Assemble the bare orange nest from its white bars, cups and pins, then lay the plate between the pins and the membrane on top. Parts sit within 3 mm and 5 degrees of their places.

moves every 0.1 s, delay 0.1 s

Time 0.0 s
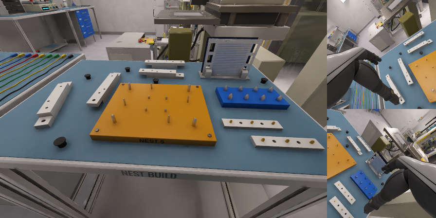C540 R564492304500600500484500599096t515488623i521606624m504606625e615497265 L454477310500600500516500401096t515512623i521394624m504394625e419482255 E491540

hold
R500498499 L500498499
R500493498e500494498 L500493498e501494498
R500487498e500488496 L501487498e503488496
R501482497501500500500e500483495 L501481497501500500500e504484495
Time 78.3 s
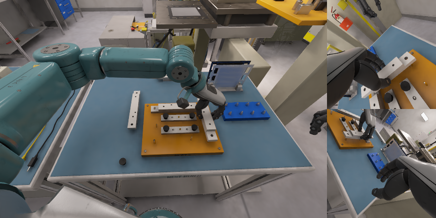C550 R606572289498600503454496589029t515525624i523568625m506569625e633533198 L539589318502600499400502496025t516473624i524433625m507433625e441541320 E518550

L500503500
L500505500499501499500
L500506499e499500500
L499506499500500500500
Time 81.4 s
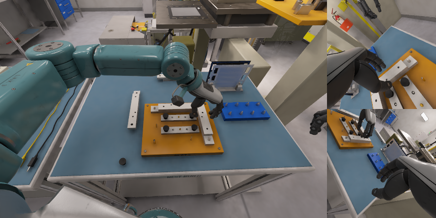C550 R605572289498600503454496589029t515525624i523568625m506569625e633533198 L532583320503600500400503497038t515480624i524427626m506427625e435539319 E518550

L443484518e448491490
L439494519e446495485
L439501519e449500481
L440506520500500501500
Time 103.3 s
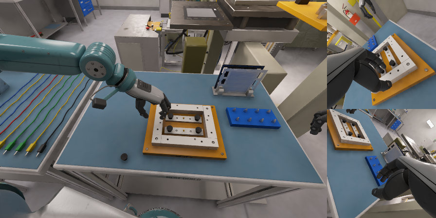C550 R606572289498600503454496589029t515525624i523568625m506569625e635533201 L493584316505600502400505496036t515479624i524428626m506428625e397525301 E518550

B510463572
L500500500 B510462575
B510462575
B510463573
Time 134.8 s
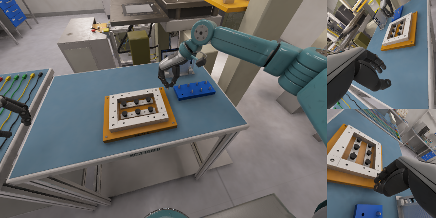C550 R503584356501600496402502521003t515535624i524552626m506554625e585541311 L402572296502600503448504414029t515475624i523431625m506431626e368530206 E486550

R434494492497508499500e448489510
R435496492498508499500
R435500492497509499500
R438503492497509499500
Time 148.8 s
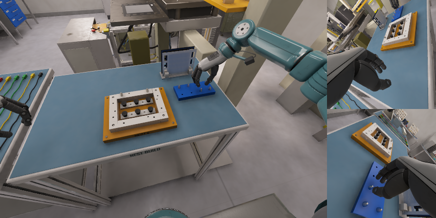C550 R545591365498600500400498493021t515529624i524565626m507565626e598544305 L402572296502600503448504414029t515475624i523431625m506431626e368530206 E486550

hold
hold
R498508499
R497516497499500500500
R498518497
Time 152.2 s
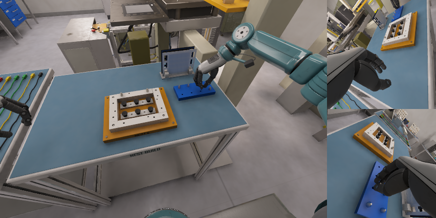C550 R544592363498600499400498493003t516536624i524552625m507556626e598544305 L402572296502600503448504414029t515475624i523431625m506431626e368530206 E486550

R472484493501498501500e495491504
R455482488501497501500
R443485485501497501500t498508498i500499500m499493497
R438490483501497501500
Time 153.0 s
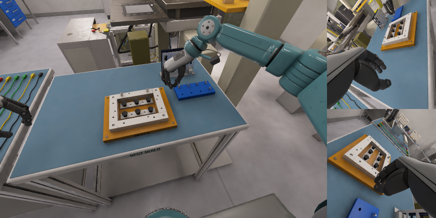C550 R503583352496600502401496485002t515537625i524552625m506556626e580541313 L402572296502600503448504414029t515475624i523431625m506431626e368530206 E486550

R437498485500497502500e456499509
R437499485501497502500e453499506
R436500485501497502500e450500502
R437501483501497502500e448499499
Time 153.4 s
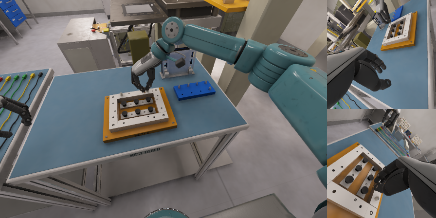C550 R479582346494600501402494481002t515537625i524552625m506556626e565540316 L402572296502600503448504414029t515475624i523431625m506431626e368530206 E486550

R441504483501497502500e449500495
R455510487502497501500
R470515491501498501500
R486512496501499501500
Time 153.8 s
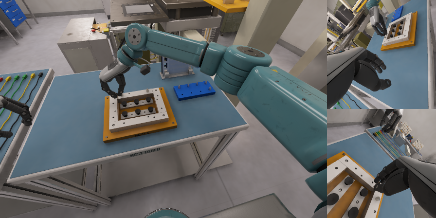C550 R453585339492600503403493476002t515537625i524552625m506556626e541542313 L402573296502600503448504414029t515475624i523431625m506431626e368530206 E486550

hold
hold
R500500500
hold
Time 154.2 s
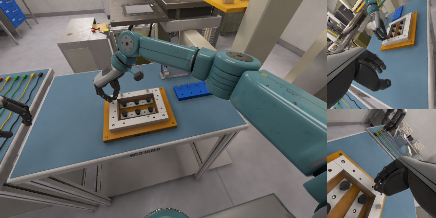C550 R451587339492600503403493476002t515537625i524552625m506556626e540543313 L402572296502600503448504414029t515475624i523431625m506431626e368530206 E486550

R500500500499500500500
R500500500498500500500
Rt497508498
hold
hold
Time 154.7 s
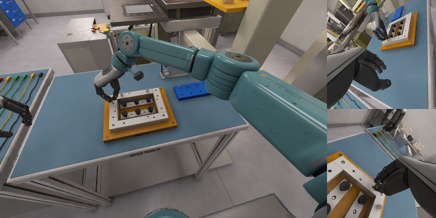C550 R451587339492600501403492476002t515537625i524552625m506556626e540543313 L402572296502600503448504414029t515475624i523431625m506431626e368530206 E486550

hold
R500500499500500499500
R500501498501500499500
R499500499501500499500
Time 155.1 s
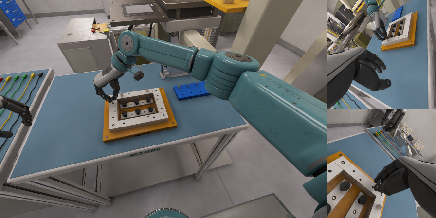C550 R451587338492600502403493476002t514537625i524552625m506556626e540543313 L402572296502600503448504414029t515475624i523431625m506431626e368530206 E486550

R500500500
hold
hold
hold
R500502500
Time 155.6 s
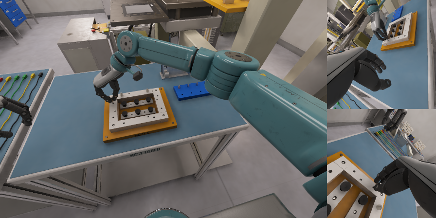C550 R451587338493600502403494476002t514537625i524552625m506556626e539542313 L402572296502600503448504414029t515475624i523431625m506431626e368530206 E486550

R500504500
R500506499
R500508499
R500508500
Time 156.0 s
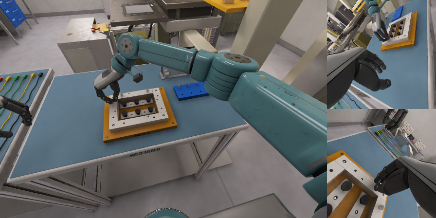C550 R451590338493600502403494476002t514537625i524552625m506556626e539544313 L402572296502600503448504414029t515475624i523431625m506431626e368530206 E486550

R500506500t499507498m500494497
R500503500t499506498
R500501500
hold
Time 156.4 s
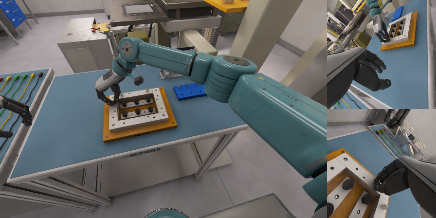C550 R451591338493600502403494476003t514536625i524552625m506556626e539545312 L402572296502600503448504414029t515475624i523431625m506431626e368530206 E486550

hold
R500499500t500503499m500497499
Rt500501500m500500501
R500499500t500499500i500501500m500501500
R500499500t500498500i500502500m500501499
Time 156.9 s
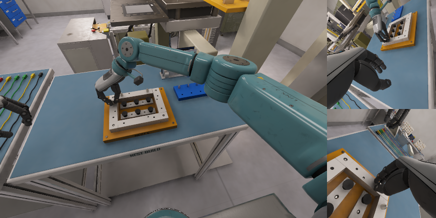C550 R451591338493600502403494476004t514535625i524552625m506557627e539545312 L402572296502600503448504414029t515475624i523431625m506431626e368530206 E486550

Rt500498500i500503500m500502499
R500499500t500497500i500504500m500503500
R500496500t500493499i500510500m500508499
R502491500t500495499i500510500
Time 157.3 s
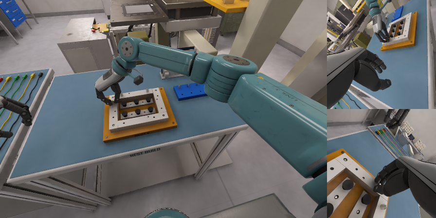C550 R451591338493600502403494476011t514532625i524555625m506560626e539544312 L402572296502600503448504414029t515475624i523431625m506431626e368530206 E486550

R511481503499502499500m500504499
R523474507499505499500t501499500
R540477511500508499500t501500500e543486510
R555486515500509499500e557490507
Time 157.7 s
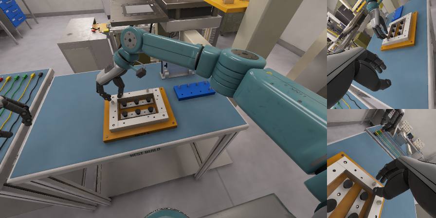C550 R458582340494600502402494481022t515528624i524564625m506566625e550539315 L402572296502600503448504414029t515475624i523431625m506431626e368531206 E486550

R562493517499509499500e558496502
R563496517499508499500e555499497
R564500517499507499500e553500493
R564502517499507499500e550501490
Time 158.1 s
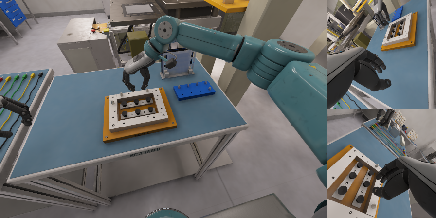C550 R484579347495600503400495494022t515528624i524564625m506566625e574538315 L402572296502600503448504414029t515475624i523431625m506431626e368530206 E486550

R564501517499508499500e547500487
R563501517499508499500e542500485
R563502517499508499500e538501484
R563506517498508499500e534502483
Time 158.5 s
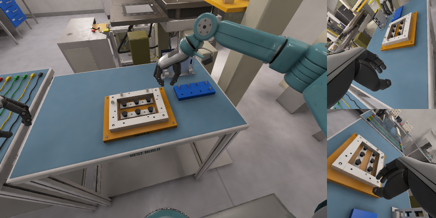C550 R511580355496600502400496505022t515528624i524564625m506566625e593539308 L402572296502600503448504414029t515475624i523431625m506431626e368530206 E486550

R562508518499508499500e530502483
R562508518499508499500e526502483
R562512517499508499500e522503484
R560515517499509499500e518503486
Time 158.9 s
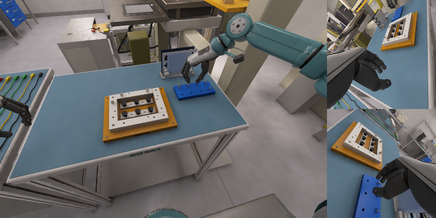C550 R538583362497600501402497517022t515528624i524564625m506566625e605540301 L402572296502600503448504414029t515475624i523431625m506431626e368530206 E486550

R546520512500508499500
R528523507500506499500
R512516503
R503505501
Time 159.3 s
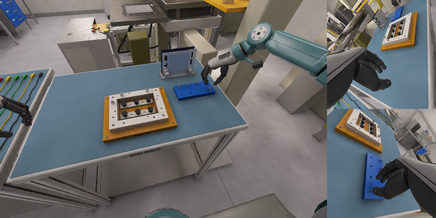C550 R555591366498600501404498527022t515528624i524564625m506566625e609542298 L402572296502600503448504414029t515475624i523431625m506431626e368530206 E486550

hold
hold
R500500500
R500501500
R500508500
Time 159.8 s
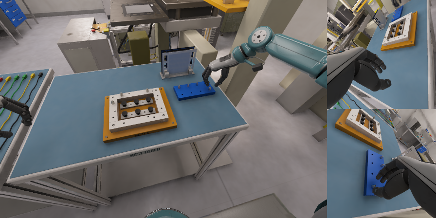C550 R556592366498600501404498527022t515528624i524564625m506566625e609542298 L402572296502600503448504414029t515475624i523431625m506431626e368530206 E486550

R500515500
R500516501
R500513501
hold
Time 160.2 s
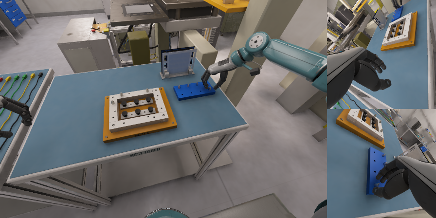C550 R556597367498600501404498527022t515528624i524564625m506566625e608544298 L402572296502600503448504414029t515475624i523431625m506431626e368530206 E486550

R500502499
hold
hold
Rt500502500i500499500m500497500
Rt500504500i500497500m500495500
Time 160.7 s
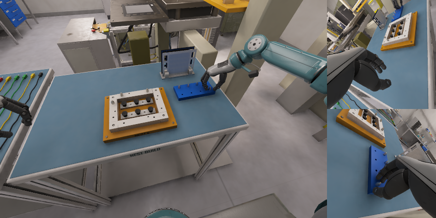C550 R556598367498600501404498527021t515529624i524564625m506565625e608545298 L402572296502600503448504414029t515475624i523431625m506431626e368530206 E486550

Rm500495500
Rt501505500i500497500m500495500
Rt501504500i500497500m500495500
Rt500505500i500496500m500495500
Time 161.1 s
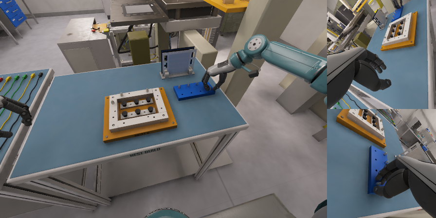C550 R556598367499600501404498527014t515532624i524561625m506559625e608545298 L402572296502600503448504414029t515475624i523431625m506431626e368530206 E486550

Rt500505500m500495500
Rt500505500i500496501m500500499
R500502500i500496501m500501500
Rt500500499i500495500
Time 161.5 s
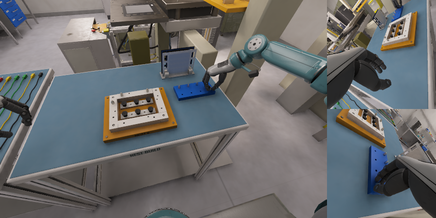C550 R556598367499600501404498527007t515535625i524556626m506557625e608545298 L402572296502600503448504414029t515475624i523431625m506431626e368530206 E486550

Rt500503499i499498499m500499499
Rt501507498i499497498m500496498
Rt501510498m500496498
hold
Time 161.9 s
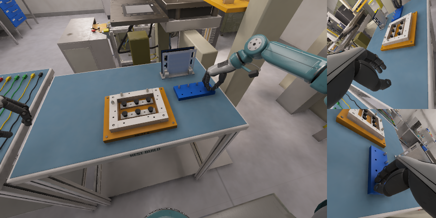C550 R556598367499600501404498527005t515536624i524555625m507556625e608545298 L402572296502600503448504414029t515475624i523431625m506431626e368530206 E486550

hold
R500500500i499497499
R500499500m499496498
R499495500
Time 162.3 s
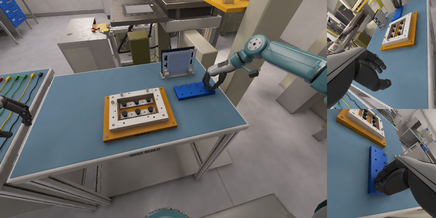C550 R556598367499600501404498527004t515537625i524555625m506557625e608545298 L402572296502600503448504414029t515475624i523431625m506431626e368530206 E486550

R500491500t500506498
R500487500t500504499i500498500m500497499
R500485500
R500490500
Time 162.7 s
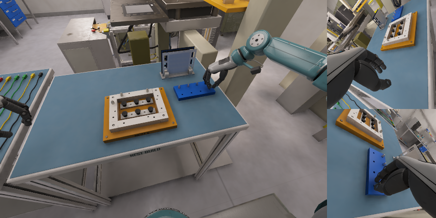C550 R556594367498600501404498527004t515537625i524555626m506557625e609544298 L402572296502600503448504414029t515475624i523431625m506431626e368530206 E486550

Ri499498499
hold
hold
R488492495499497500500
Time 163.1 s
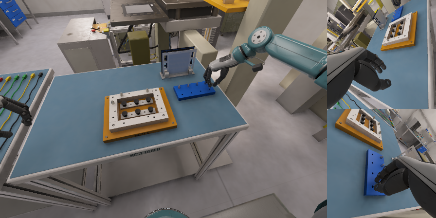C550 R556592366498600501404498527004t515537625i524555625m506557625e609543298 L402572296502600503448504414029t515475624i523431625m506431626e368530206 E486550

R475485489499494499500
R459483483500492499500e492492508
R448487478499492499500e488492510
R443491475499492499500e483495513
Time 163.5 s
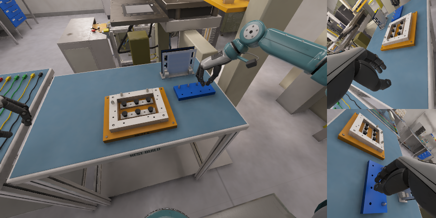C550 R543587361500600500402500519004t515537625i524555625m506557625e607541300 L402572296502600503448504414029t515475624i523431625m506431626e368530206 E486550

R441493474499492500500e480497514
R440495474499492500500
R439496475499492499500
R438497474500492499500
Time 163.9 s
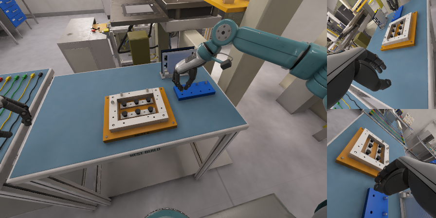C550 R518584350501600498400501507004t515537625i524555625m506557625e598539306 L402572296502600503448504414029t515475624i523431625m506431626e368530206 E486550

R438496473500492500500
R439496472500493500500e458495515
R439496472500493499500e454493513
R440498472499492499500e451496510
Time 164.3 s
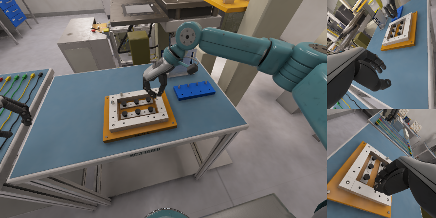C550 R488582337503600499400503494004t515537625i524555625m506557625e576538314 L402572296502600503448504414029t515475624i523431625m506431626e368530206 E486550

R442499473499492500500e449498507
R442501474500491500500t500506498m500496498e447499503
R444503475500491499500
R456509481500492499500
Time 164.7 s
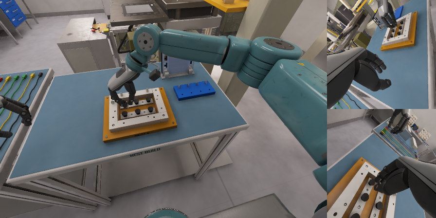C550 R463583325505600498402505481004t515537625i524555625m506557625e552537316 L402572296502600503448504414029t515475624i523431625m506431626e368530206 E486550

R470513488500494500500
R486510494t499507498i500497499
R496504498
Rm500495498
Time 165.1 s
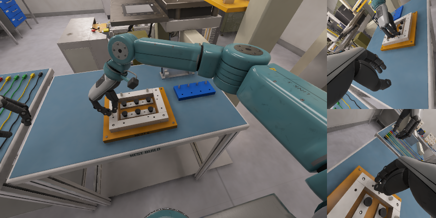C550 R455586322506600498403505476003t515537624i524554625m506557625e544539314 L402572296502600503448504414029t515475624i523431625m506431626e368530206 E486550

Rt500507498i499498499
R500500500
hold
R500501499502499501500
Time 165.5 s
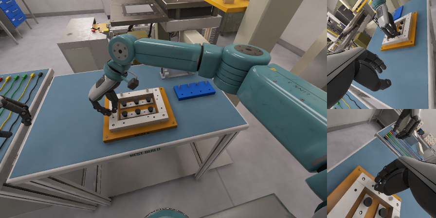C550 R455586322505600498403505476003t514537624i524554625m506557625e544539314 L402572296502600503448504414029t515475624i523431625m506431626e368530206 E486550

R501502498504499502500
R501502498504500502500
hold
R500500499
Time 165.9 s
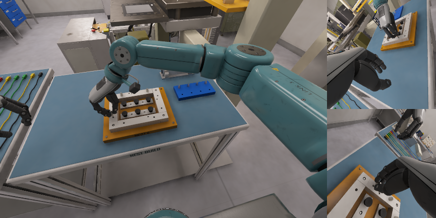C550 R455587321503600503403504476003t514537624i524555625m506557625e546540315 L402572296502600503448504414029t515475624i523431625m506431626e368530206 E486550

hold
hold
R500503500500500501500
R500505500501500501500
R500508500501500501500
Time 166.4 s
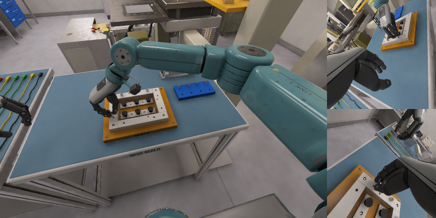C550 R455588321502600503403503476003t514537624i524555625m506557625e547540315 L402572296502600503448504414029t515475624i523431625m506431626e368530206 E486550

R501509500
R501508499
R500506499
hold
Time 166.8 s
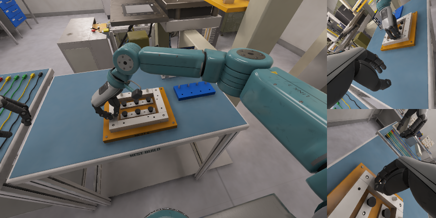C550 R455591321502600504403502476003t514537624i524554625m506557625e547542315 L402572296502600503448504414029t515475624i523431625m506431626e368530206 E486550

hold
hold
Rt500503499i500499500m500497499
R500499500t500499500i500499500m500499500
Ri500501500m500501500
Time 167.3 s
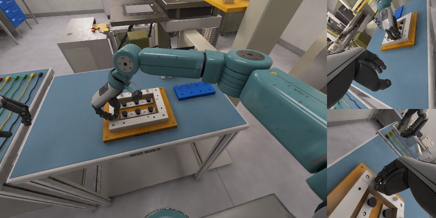C550 R455592321502600504403502476004t514537624i524554625m506557625e547542314 L402572296502600503448504414029t515475624i523431625m506431626e368530206 E486550

R500499500t500499500i500502500m500502500
Rt500498500i500503500m500503500
R500499500t500497500i500503500m500503500
R500496500t500493500i500508500m500507500
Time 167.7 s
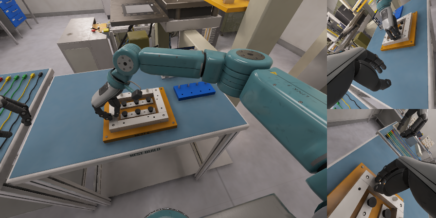C550 R455591321502600504403503476008t514535625i524556625m507559626e547542314 L402572296502600503448504414029t515475624i523431625m506431626e368530206 E486550

R501490500t501495500m500505500
R507475504500501500500e507483502
R516463510499502500500i500502500
R531466523499503501500i500501500
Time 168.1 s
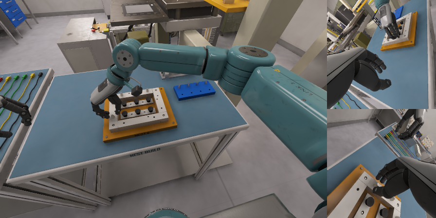C550 R457584322502600504403502477020t515529625i524564625m507565626e550537315 L402572296502600503448504414029t515475624i523431625m506431626e368530206 E486550

R544478535499503501500
R552490541499504501500
R555500540499504500500e539502499
R555505540499504500500e535503497
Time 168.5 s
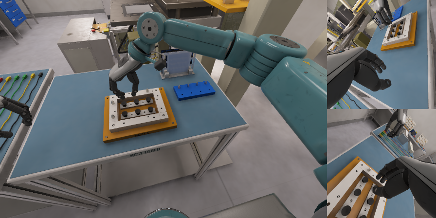C550 R473576335500600502402501481021t515529625i524565625m507565626e562536316 L402573296502600503448504414029t515475624i523431625m506431626e368530206 E486550

R554507542499503500500e529504496
R554510542499503500500e524506495
R554514541499504500500e519508495
R553517540500504501500e514508496
